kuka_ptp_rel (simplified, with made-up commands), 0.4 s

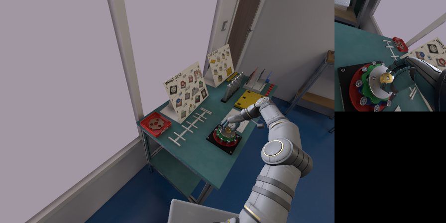R joints 33 61 32 49 9 83 -104, 565 -70 892, 0 0 -100, 2 100 0, 28, tips 12 20 105, 20 60 105, 5 61 105. Torso joints 503. Base. Camera 21 175 1481, 72 15 -68, 20 -98 0

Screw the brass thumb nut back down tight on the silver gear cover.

PTP_REL {A1 6.63, A2 -13.80, A3 -1.00, A4 24.57, A5 8.42, A6 -25.46, A7 15.66}
GRIP(11.5)
SET_thumb({thumb_x 1.9, thumb_y 10.6, thumb_z -3.0})
SET_index({index_x -0.9, index_y -3.2, index_z -1.1})
SET_middle({middle_x 0.0, middle_y -4.6, middle_z -1.9})
